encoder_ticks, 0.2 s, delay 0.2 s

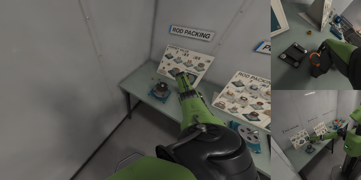R joints 38 44 32 -96 114, 369 -651 2, 0 0 -100, -87 -50 0, 35, tips 15 12 111, 15 82 112, 6 43 74, -10 40 67. Torso joints 749. Base. Head -26 49. Camera 120 -34 651, 59 -29 -75, -44 -90 0
2478,2551,2407,958,3347,35,15,12,111,15,82,112,6,43,74,-10,40,67,749,0,0,2048,1754,2602

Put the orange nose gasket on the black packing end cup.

2477,2548,2395,977,3340,28,15,17,111,15,76,111,6,43,71,-10,40,64,748,0,0,2048,1754,2602
